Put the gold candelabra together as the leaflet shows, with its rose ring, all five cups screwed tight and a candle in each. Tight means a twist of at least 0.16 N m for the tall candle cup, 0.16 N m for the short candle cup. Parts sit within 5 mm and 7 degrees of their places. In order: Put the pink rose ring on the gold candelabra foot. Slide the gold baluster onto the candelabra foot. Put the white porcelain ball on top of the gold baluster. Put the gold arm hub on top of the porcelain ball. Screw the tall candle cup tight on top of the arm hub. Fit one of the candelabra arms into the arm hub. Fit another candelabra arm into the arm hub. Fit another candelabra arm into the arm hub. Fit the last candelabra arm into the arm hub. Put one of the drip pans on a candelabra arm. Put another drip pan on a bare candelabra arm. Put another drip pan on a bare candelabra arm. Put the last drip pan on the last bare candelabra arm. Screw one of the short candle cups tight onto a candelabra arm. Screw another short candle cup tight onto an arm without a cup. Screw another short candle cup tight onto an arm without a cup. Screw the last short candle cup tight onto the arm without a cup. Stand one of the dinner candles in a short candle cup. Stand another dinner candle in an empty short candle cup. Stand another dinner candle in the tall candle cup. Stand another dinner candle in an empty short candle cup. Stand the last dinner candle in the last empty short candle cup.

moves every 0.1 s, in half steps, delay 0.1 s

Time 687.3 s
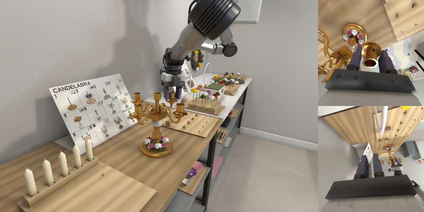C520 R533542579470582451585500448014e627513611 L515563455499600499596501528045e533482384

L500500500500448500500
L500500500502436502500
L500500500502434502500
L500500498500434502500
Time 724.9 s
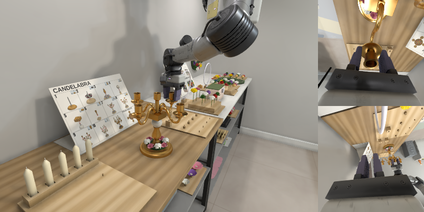C520 R533542579470582451585500448014e627513611 L515563455498600499414499550045e548494384

L500502500502434500500
L500500500500434500500
L500500500500436500500
L500500500500436502500
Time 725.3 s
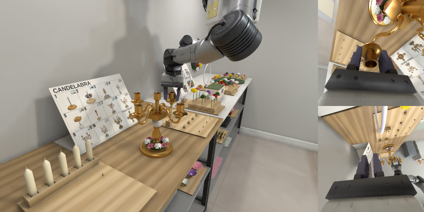C520 R533542579470582451585500448014e627513611 L515563455499600499400499506045e551497385

L500500500500440502500
L502500500500462500500
hold
hold
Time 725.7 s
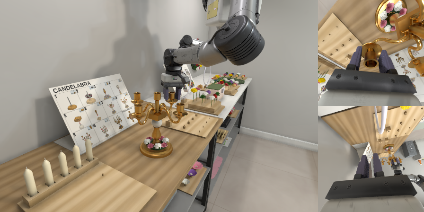C520 R533542579470582451585500448014e627513611 L515563455499600498404498472045e553498386

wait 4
L500500500500500500496
hold
hold
hold
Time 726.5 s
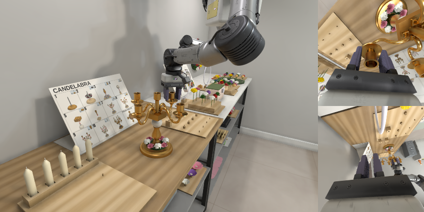C520 R533542579470582451585500448014e627513611 L515563455499600498404498472045e553498386

L500500500500500500496
hold
L500500500500500500496
hold
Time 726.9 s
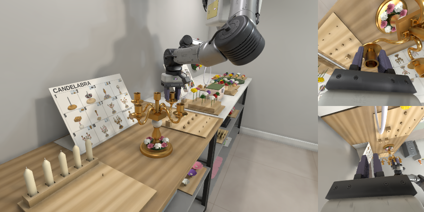C520 R533542579470582451585500448014e627513611 L515563455499600498404498472034e553498386

L500500500500500500496
hold
L500500500500500500496
hold
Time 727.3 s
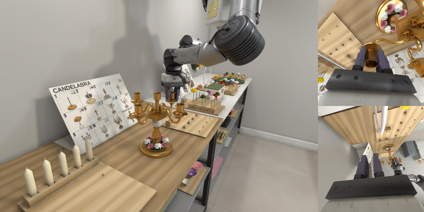C520 R533542579470582451585500448014e627513611 L515563455499600498404498472029e553498386

L500500500500500500496
hold
L500500500500500502505
hold
hold
L500500500500500500500
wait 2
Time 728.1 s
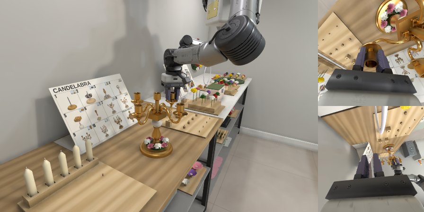C520 R533542579470582451585500448014e627513611 L515563455499600498404498472029e553498386

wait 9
L500500500500504500500
L500500500500514500500
L500500500500526500500
L498500500500532500500
L500500500500534500500
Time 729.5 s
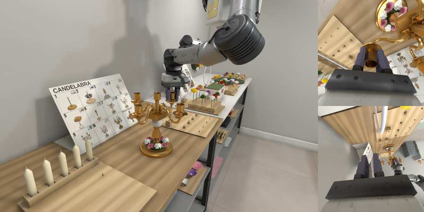C520 R533542579470582451585500448014e627513611 L515563455499600499401499484029e552497385

L500500500500532500500
L500500500500532500500
L500500500498532500500
L500500500498534500500
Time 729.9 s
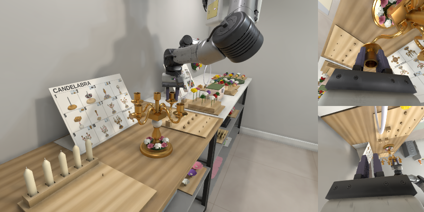C520 R533542579470582451585500448014e627513611 L515563455499600499400499507029e550496385

L500500500500534500500
L500500500500534500500
L498500502500532500500
L498500502500530500500
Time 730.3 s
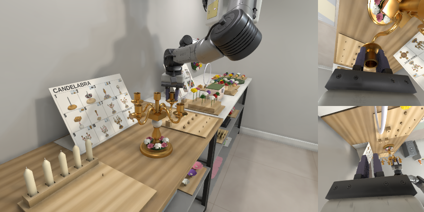C520 R533542579470582451585500448014e627513611 L515564455499600499405499530029e549495384

L498500502500524500500
L500500500500518500500
L500500500500512500500
L500500500500512502500
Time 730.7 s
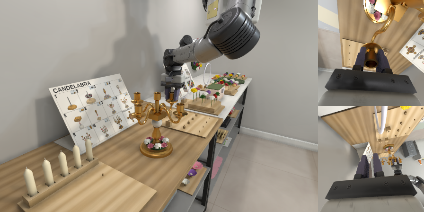C520 R533542579470582451585500448014e627513611 L515564455499600499410500544029e548494384

L498500502500512502500
L498498500500512500500
L498498500500512500500
L500500502500498500500
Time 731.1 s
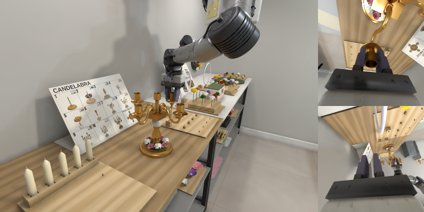C520 R533542579470582451585500448014e627513611 L515563455500600499413500550029e547493384

hold
L500502500
hold
hold
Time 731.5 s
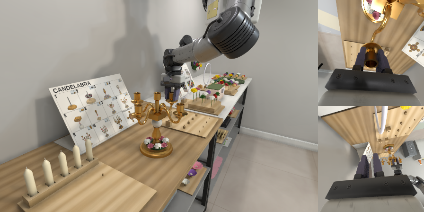C520 R533542579470582451585500448014e627513611 L515563455499600499413500549029e547494384

L500500500500500500516
hold
hold
hold
hold
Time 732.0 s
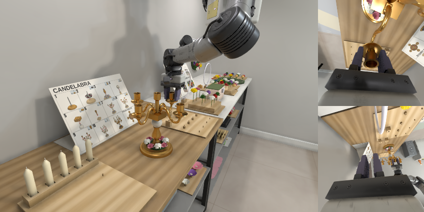C520 R533542579470582451585500448014e627513611 L515563455499600499413500549045e547494384

hold
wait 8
L500500500500494500500
L500500500500472500500
L500500500500448500500
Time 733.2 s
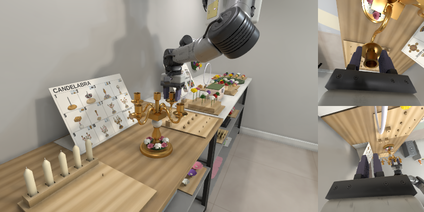C520 R533542579470582451585500448014e627513611 L515563455499600499409500542045e548494384

L500500500500436502500
L500500500502434502500
L500500500502434500500
L500500500500434500500
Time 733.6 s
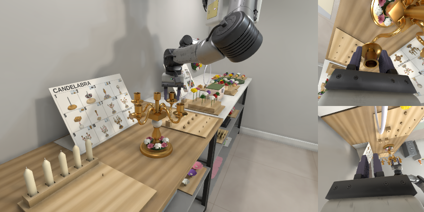C520 R533542579470582451585500448014e627513611 L515563455499600499400499497045e551497385

L500500500500436500500
L500500500500436502500
L500500500500440502500
L502500500500462500500
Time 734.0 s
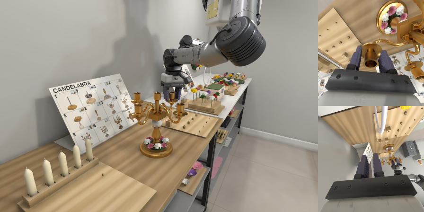C520 R533542579470582451585500448014e627513611 L515563455499600498411498454045e555500386

hold
L500500500
hold
hold
hold
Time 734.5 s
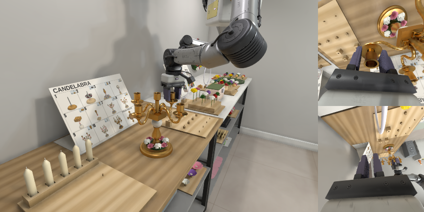C520 R533542579470582451585500448014e627513611 L515563455499600499414499449045e555500387

hold
L500500500500500500496
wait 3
L500500500500500500496
hold
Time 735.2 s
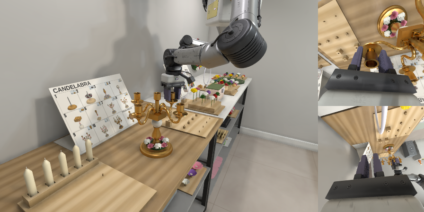C520 R533542579470582451585500448014e627513611 L515563455499600499414499449037e555500387

L500500500500500500496
hold
L500500500500500500496
hold
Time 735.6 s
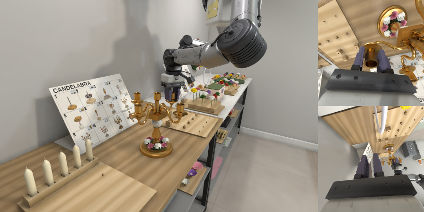C520 R533542579470582451585500448014e627513611 L515563455499600498414499449030e555500387

L500500500500500500496
hold
L500500500500500500496
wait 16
L500500500500502500500
L500500500500510500500
L500500500500518500500
L498500500500524500500
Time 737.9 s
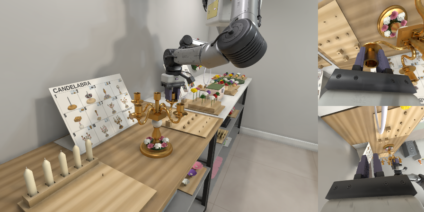C520 R533542579470582451585500448014e627513611 L515563455500600499412499452030e555500386

L498500500500524502500
L498500500500524502500
L498500498500522502500
L498500498498518500500
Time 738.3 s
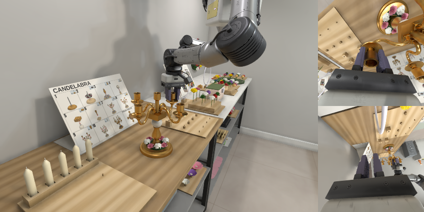C520 R533542579470582451585500448014e627513611 L515563456499600499405499467030e554499386

L500500500498512500500
L500500500500508500500
L500500500500508500505
L500500500500508500500
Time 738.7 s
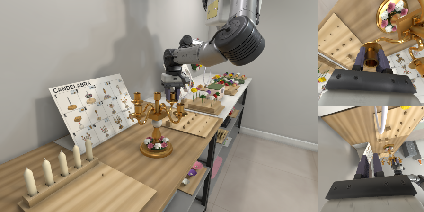C520 R533542579470582451585500448014e627513611 L515563455499600499403499475030e553498386

L500500500500508502500
L500500500500508502500
L500500500500508500500
L500498502500508500500
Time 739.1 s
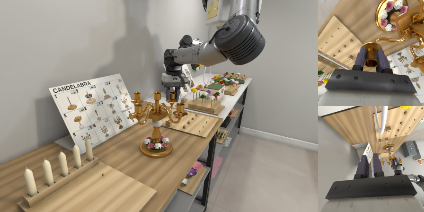C520 R533542579470582451585500448014e627513611 L515563455499600499402499481030e553498386

L500500500500514500500
L500500500500520500500
L500500500498522500500
L500500500500524500500
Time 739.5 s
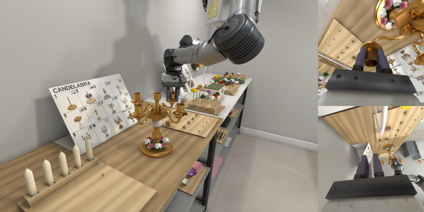C520 R533542579470582451585500448014e627513611 L516563456499600499400499491029e552497385

L498500500500524500500
L498500500500522500500
L498500498500518502500
L498498498500512502500
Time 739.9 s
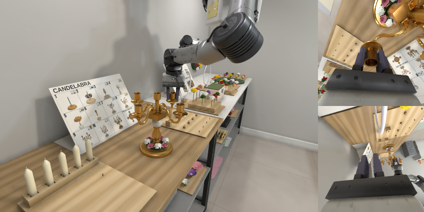C520 R533542579470582451585500448014e627513611 L516563456500600499400500506030e551496385

L498498498498510502500
L498500498498510502500
L498500500500510502500
L498500500500508500500
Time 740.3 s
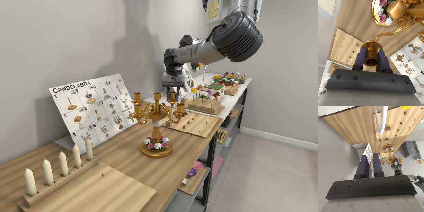C520 R533542579470582451585500448014e627513611 L516563456499600499401500513030e551496385

L498500500500508500500
L500500500500508500500
L500500498500510502500
L500500500500516502500
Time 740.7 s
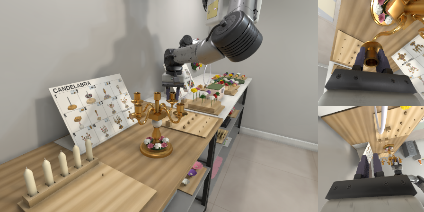C520 R533542579470582451585500448014e627513611 L516563455500600499402500517030e550496385

L500500500500522500500
L500498500500524500500
L502498500500524500500
L502500502500524500500
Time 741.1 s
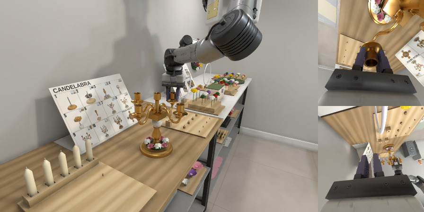C520 R533542579470582451585500448014e627513611 L516563455499600499405500531030e549495384

L500500502500520500500
L500500500500512500500
hold
hold
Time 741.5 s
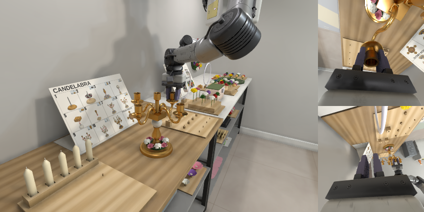C520 R533542579470582451585500448014e627513611 L516563455499600499409500542030e549494384

hold
L500500498500522500500
L502500498500554500500
L502500498500576500500
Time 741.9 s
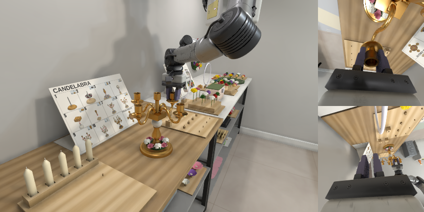C520 R533542579470582451585500448014e627513611 L517563455499600499418500557029e548493384

L500500498500584500500
L500500498498586500500
L501500496498586500500
L500500498498572498500
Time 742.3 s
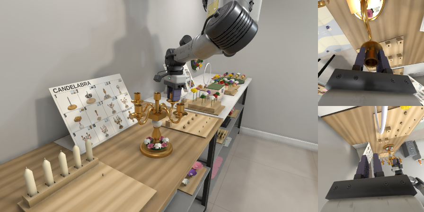C520 R533542579470582451585500448014e627513611 L517563455498600499463501593029e544490383

L500500498498548498505
L500500500500534498505
L502500500500530500500
L500500500500530500505
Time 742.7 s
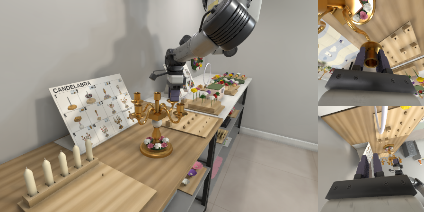C520 R533542579470582451585500448014e627513611 L517563454499600499491501600030e543488383

L500500500498528500500
L498500498498528500500
L498500498498528500500
L499500496498530498500
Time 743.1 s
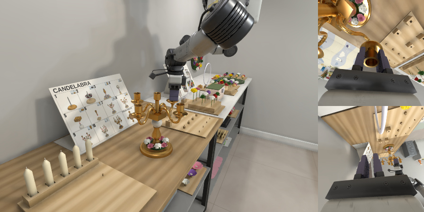C520 R533542579470582451585500448014e627513611 L517563454499600499511501599030e542487382

L501500496498542498500
L501500496498562500500
L501500496498578500500
L498500498498584500500
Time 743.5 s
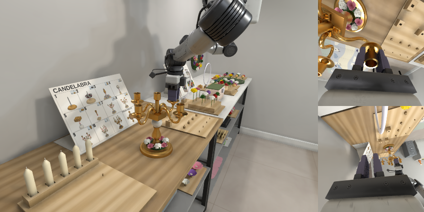C520 R533542579470582451585500448014e627513611 L517563454499600500549501587030e539485382

L496500497496586499500
L496498497496584499500
L496498497498566500500
L498498500500538500500
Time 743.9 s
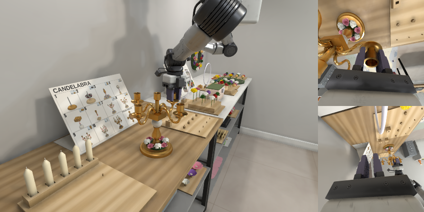C520 R533542579470582451585500448014e627513611 L517563454500600499587501548030e536482383

L498500500498516502500
L498500500498508502500
L498500500500508502500
L498500500500510502500
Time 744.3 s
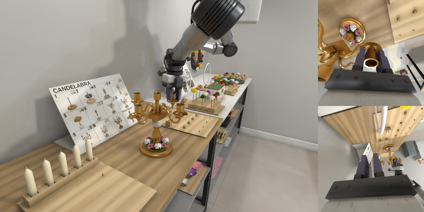C520 R533542579470582451585500448014e627513611 L517563454499600499591501541030e535482383

L500500500498508502500
L500500500498508500500
L500500500500508500500
L498500500500510500500
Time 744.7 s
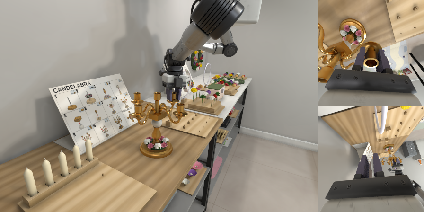C520 R533542579470582451585500448014e627513611 L517563454499600499593501536030e535481383

L498500500500510502500
L498500502500508502500
L500498500500508500500
L500498500500508500500
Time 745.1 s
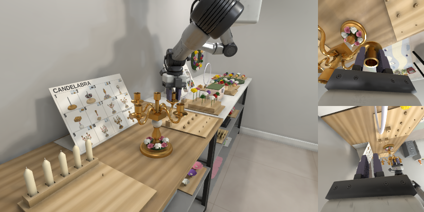C520 R533542579470582451585500448014e627513611 L516563454499600499595501530030e534481383

L500500500500508500500
L500500502500508502500
L500500502500508502500
L500498500500508500500
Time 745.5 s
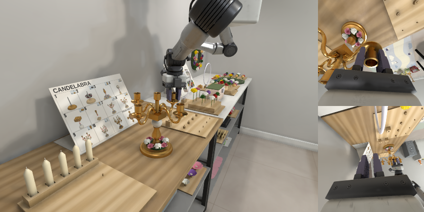C520 R533542579470582451585500448014e627513611 L516563454499600499597501525030e533480383

L500498500498508500500
L498500500498508500500
L500500500500508500500
L500500500500508500500
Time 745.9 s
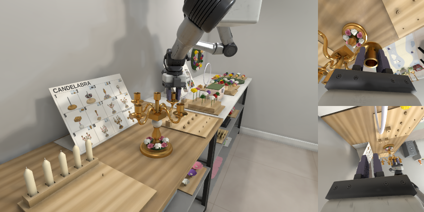C520 R533542579470582451585500448014e627513611 L516563454499600499598501520030e528476384

L500500500500508502500
L498500500500508502500
L500500500500508500500
L500498500498508500500
